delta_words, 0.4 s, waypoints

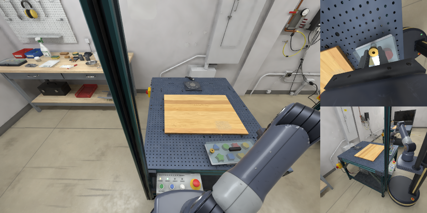R 604 702 387, 0 100 0, -4 0 -100, 27. Base. Head 0 43. Camera 776, 0 68 73, 100 0 0

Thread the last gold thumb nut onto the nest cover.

R up 1 cw 51 close 27 B500500500 E497500
